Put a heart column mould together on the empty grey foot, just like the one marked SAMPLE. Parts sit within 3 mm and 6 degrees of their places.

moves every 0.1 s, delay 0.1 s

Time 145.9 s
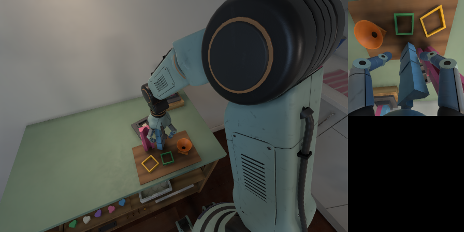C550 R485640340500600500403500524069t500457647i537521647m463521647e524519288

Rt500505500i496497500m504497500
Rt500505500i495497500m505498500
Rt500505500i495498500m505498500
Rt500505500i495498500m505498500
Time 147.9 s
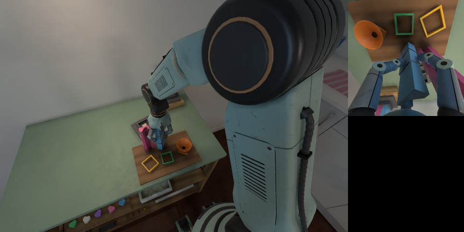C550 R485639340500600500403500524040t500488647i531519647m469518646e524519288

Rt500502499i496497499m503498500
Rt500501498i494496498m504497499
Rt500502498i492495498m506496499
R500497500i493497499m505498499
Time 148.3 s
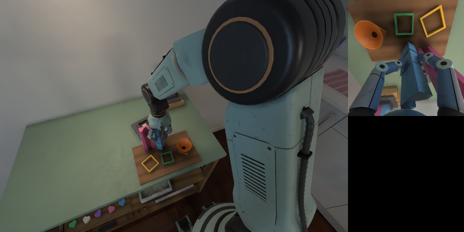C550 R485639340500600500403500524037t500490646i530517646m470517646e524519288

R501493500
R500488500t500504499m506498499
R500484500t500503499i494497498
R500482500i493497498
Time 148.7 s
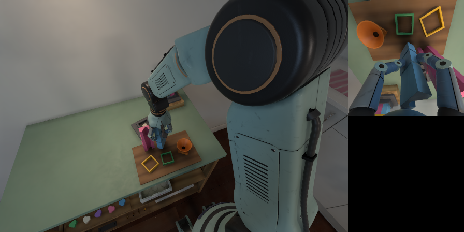C550 R485636340500600500403500524036t500491646i530517647m470517647e526517286

R500484501t500504498i492496497m507498498
R499488501m508497498
R500493500i492496498
hold
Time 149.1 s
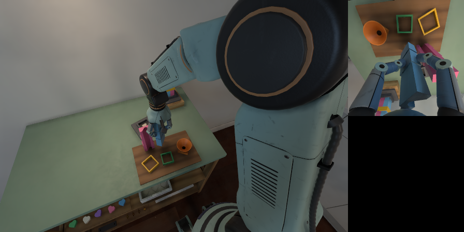C550 R485630340500600500403500524035t500491646i530517646m471517647e528516284

Rm508497498
Ri491496498
hold
R500498500
R500493501500497500500
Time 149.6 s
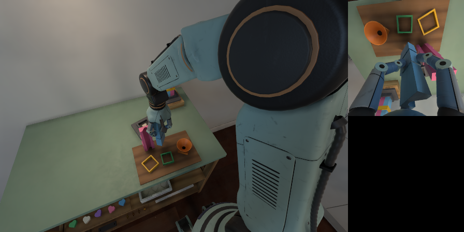C550 R485630340500600500403500524035t500491646i530517647m471517647e528516284

R500486502500493500500
R501476508500486500500
R500470516500478500500
R495473526500471500500
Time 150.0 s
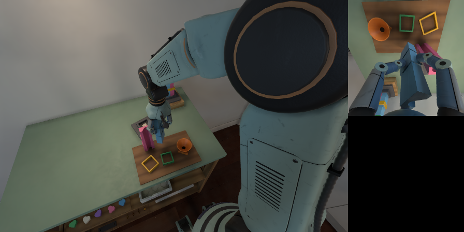C550 R486622343500600500400500508035t500491646i530517647m471517647e530515282

R489481534500467500500
R479493542500463500500
R470504546500462500500
R464515542500472500500
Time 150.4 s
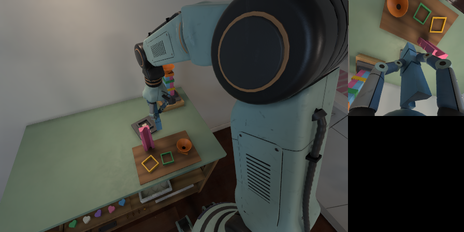C550 R479615358500600499409499458035t500491646i530517647m471517647e522522294

R463522533501484500500t500503499m509498498
R469526521
R478526511
R488521505501500501500
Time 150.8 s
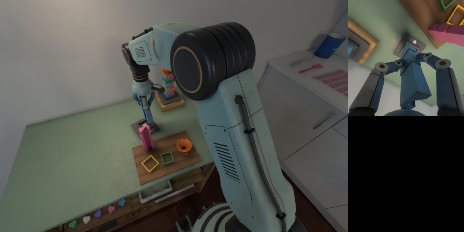C550 R465625371501600499420500439035t500491646i530516647m471517647e512534305

R496513501i491498497
R499507500
hold
Ri491498498
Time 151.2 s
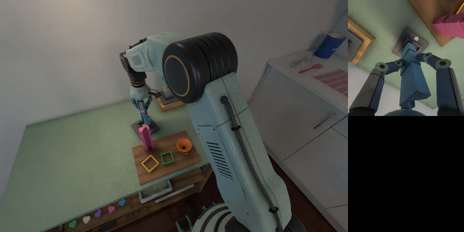C550 R463630372500600500421500439035t500491646i530517646m471517647e511536306

hold
R501500500
hold
hold
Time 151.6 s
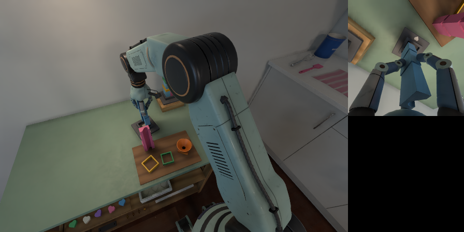C550 R463631372500600500420500439035t500491646i530517647m471517647e511536306

hold
hold
R501501500m509497497
R502502500500501501500t501502499i490498498
R503503501
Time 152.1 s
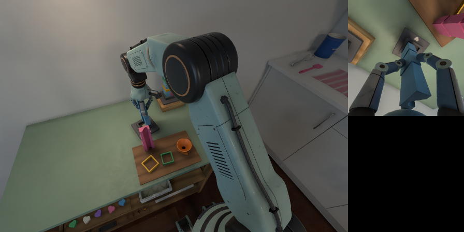C550 R464631372499600500420499440035t500491646i530517647m471517646e511536306

R502502501
R500502500t501502499
R500504500t501502499
R500506500t501502499
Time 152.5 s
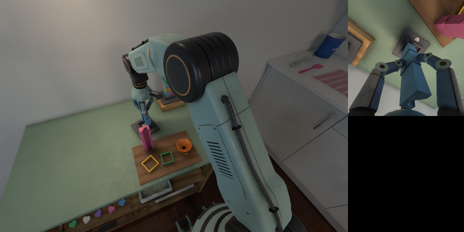C550 R464633372499600500420499440035t500491646i530517647m471517646e511536307

R501506501t501502499
R501505501t501502499
R502506501t501502499m508497498
R501505501t501502499
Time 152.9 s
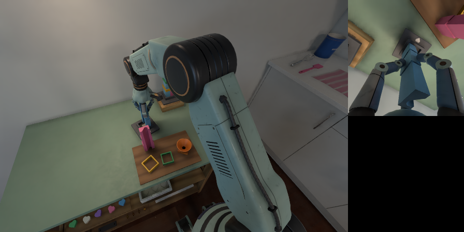C550 R464635372499600500420499440035t500491646i530517647m471517646e511537308

R500504500t501502499
R499504499t501502499
R498504499t501502499
R498503499t501502499
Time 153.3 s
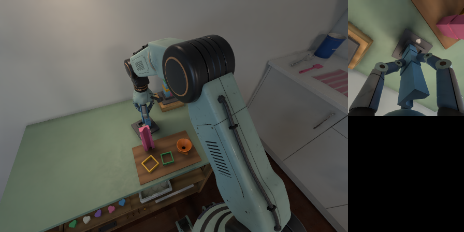C550 R464637372499600500420499440035t500491646i530517647m471517646e510538308

Rt501502499
R500500500t501502499
Rt501502499
Rt501502499m509498498
Rt501502499
Rt501502499
R500501500i493498498m507498498
Rt500501500i498499500m502499500
Rt500499500i501501500m499500500
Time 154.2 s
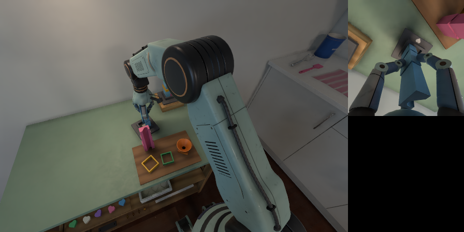C550 R464638372499600500420499440035t500492646i530517647m471517646e510538308

Rt500496500i503502500m497502500
Rt500494500i504503500m496503500
Rt500477500i514508499m485509499
Rt500473501i514508500m485508500
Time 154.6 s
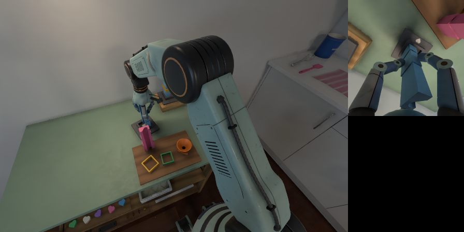C550 R464638372499600500420499440044t500487646i533520647m467519646e510538308

Rt500476500i508504500m491505500
Rt500485500i500499500m500499500
Ri494496500m506497500
R500499500t500497500m507496500
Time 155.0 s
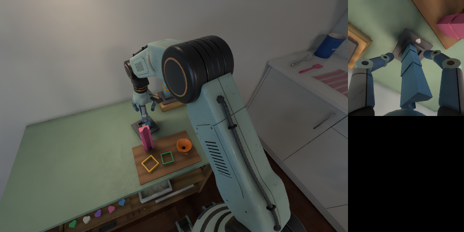C550 R464638372499600500420499440078t500459647i542525647m457525646e510538308

R500494500
R500486500
R500474500
R500464500
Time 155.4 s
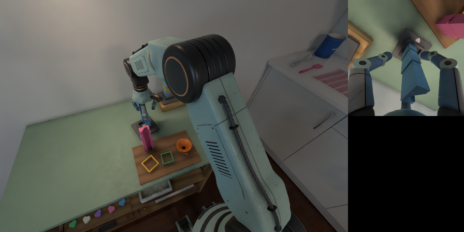C550 R464633372499600500420499440071t500457647i538522647m463522646e511536307

R499459500
R499459499500501500500
R501465494500506500500
R503473485499512500500
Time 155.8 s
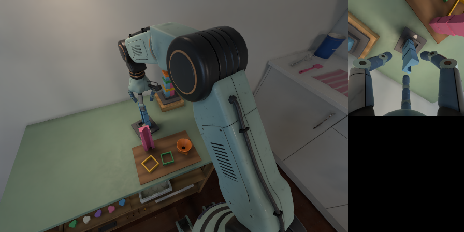C550 R464616372498600501419499441071t500457647i538522647m463522646e514531302

R504483469499521500500
R505490455500529499500
R506498448500533499500
R506504450499532499500
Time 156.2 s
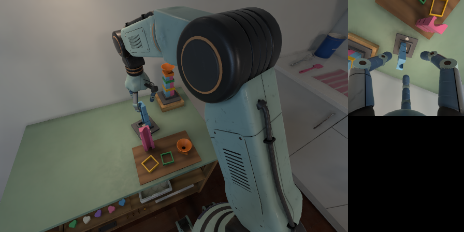C550 R466609357499600501404499473071t500457647i538522647m463522646e520521290

R505510460499525499500
R504513471499517500500
R502512481499510500500
R501508490
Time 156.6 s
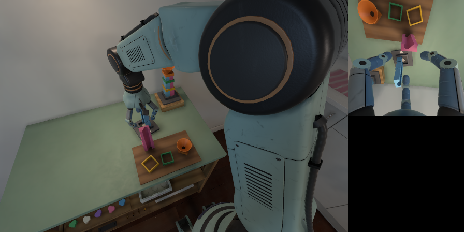C550 R468614340500600501400500507071t500457647i538522647m463522646e523517283

R499504496
hold
R499500500
hold
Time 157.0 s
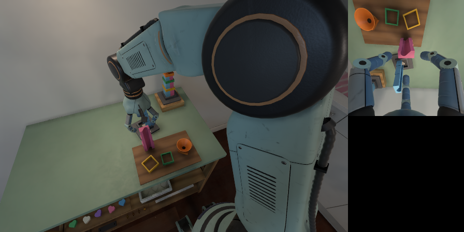C550 R467615339500600500400500508071t500457647i538522647m463522646e523517283

hold
R500505500
R500511500
R500521500
R500529501
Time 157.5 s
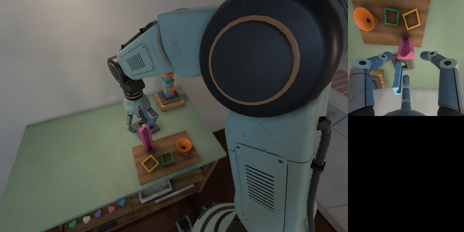C550 R467619339500600500400500508071t500457647i538522647m463522646e522518284

R500534500
R501536499
R501532500
R501525500
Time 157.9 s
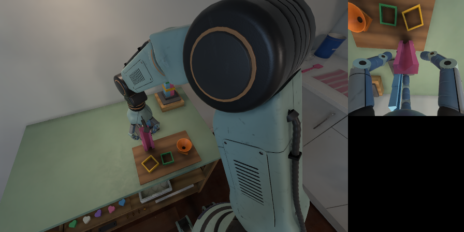C550 R468634339500600500400500508071t500457647i538522647m463522646e517521289

R500516500
R500510500
R499505500
hold
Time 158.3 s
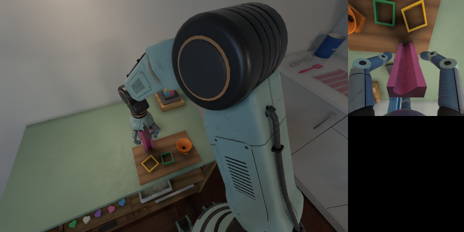C550 R468640339500600500400500508071t500457647i538522647m463522646e515523291

R500500500
Rt500505500i495497500m504497500
hold
Rt500505500m504498500
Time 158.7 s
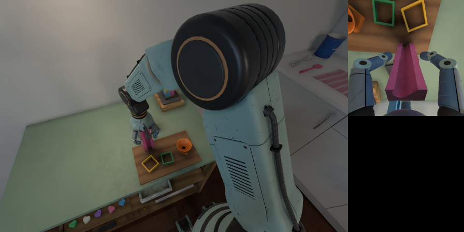C550 R467640339500600500400500508064t500461647i535520647m465520647e515523291

Rt500505500i495497500m504498500
Rt500505500i495497500m504498500
Rt500505500i495497500m504498500
Rt500505500i499499500m504498500
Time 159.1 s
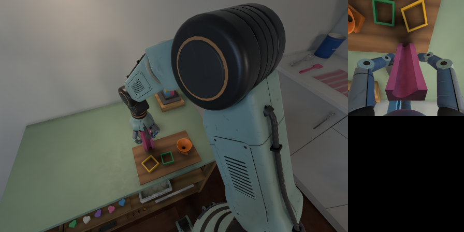C550 R467640339500600500400500508054t500466647i531518647m469518647e516523291

Rt500500499m504498500
Rm504498500
Rm504497500
Rm504497500
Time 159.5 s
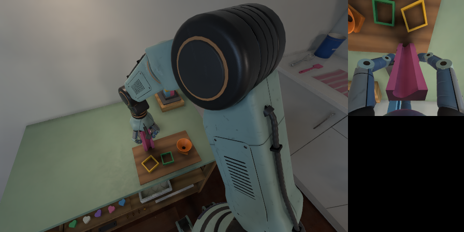C550 R467640339500600500400500508052t500465646i531518647m474515647e516523291

Rt500499500m504497500
Rm504498500
Rm504498500
Rm504498500
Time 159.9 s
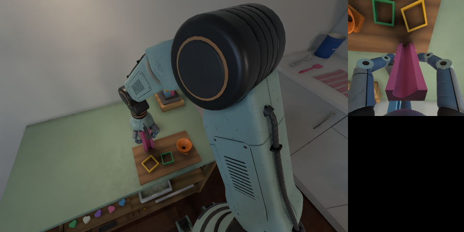C550 R467640339500600500400500508049t500464646i531518647m478512647e516523291

Rm504498500
Rm504498500
Rm504498500
Rm504498500
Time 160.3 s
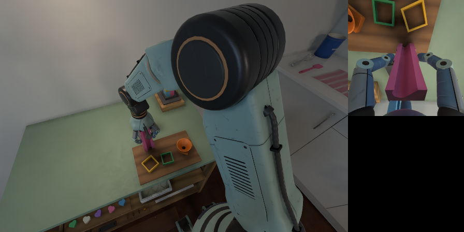C550 R467640339500600500400500508045t500464646i531518647m483510647e516523291

Rm504497500
Rm504497500
Rm504497500
Rm505498500
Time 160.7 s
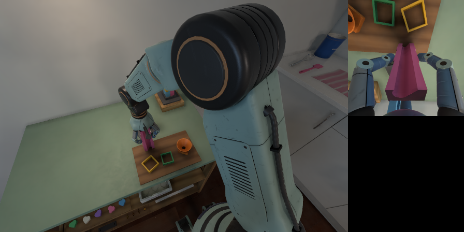C550 R467640339500600500400500508042t500464646i531518647m487507647e516523291

Rm505498500
Rm505498500
Rm505497500
Rm505497500
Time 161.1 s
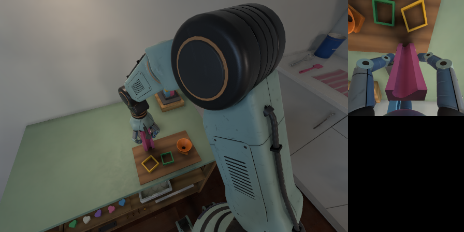C550 R467640339500600500400500508038t500464646i531518647m492505647e516523291

Rt500501500i496498499m502498498
Rt500505499i492495497m506497495
Ri491495497m505497495
Rt500506499m506497497
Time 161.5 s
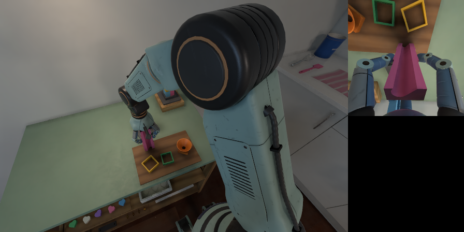C550 R467640339500600500400500508034t500465646i529517646m495503645e515523291

hold
R500499500
R500496500
R499492500
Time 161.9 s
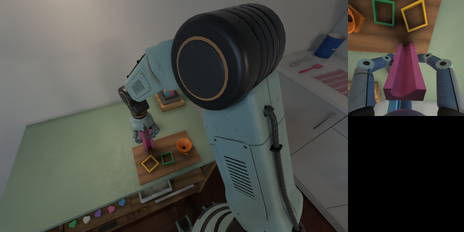C550 R468640339500600500400500508033t500466646i529517646m495503646e516523291

R499487499
R499483499
R500482499
R500485500
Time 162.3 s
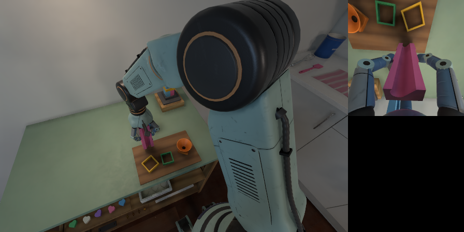C550 R467633338500600500400500508033t500466646i529517646m495503646e518521288

R499489500
R499493500
R500497500
hold
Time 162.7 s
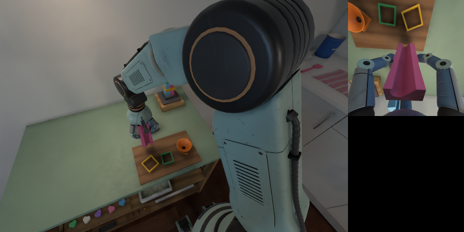C550 R467630338500600500400500508033t500466646i529517646m495503646e519520287

R500499500i494495499m505498497
hold
R500499500500499500500
R500495501500495500500
R498490502500490500500
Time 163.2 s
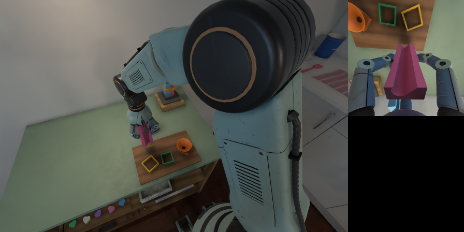C550 R467630338500600500400500506034t500466646i529517647m495503646e519520287

R492486505499481500500
R484485509499472500500
R479489514500464500500
R478494517500459500500
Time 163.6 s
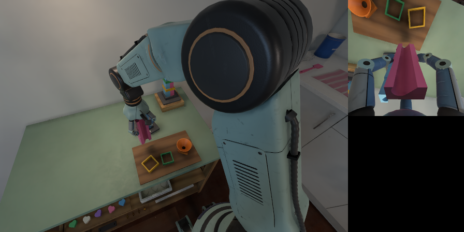C550 R462624342500600499404500473034t500466646i529517647m495503646e516521289

R479499519500457500500
R479502520500456500500
R482506522501455500500m503498498
R486509524501456501500
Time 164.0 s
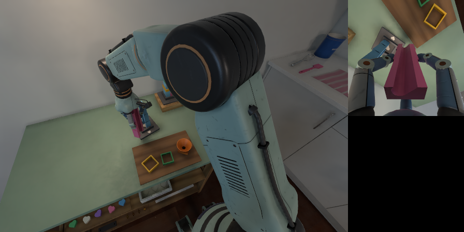C550 R453624350501600499440500420033t500466646i529517647m495503646e509528295

R492511524500459501500
R497511523500462500500
R502511521500467500500
R507509517501475501500
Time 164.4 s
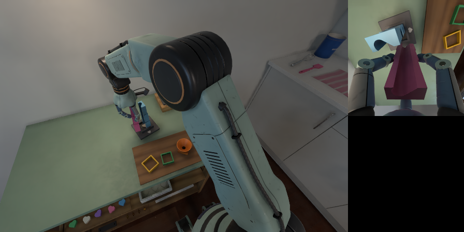C550 R450628360501600499496499400034t500466646i529517647m495503646e505536302

R509507512501486501500
R508504507
R505502504
hold
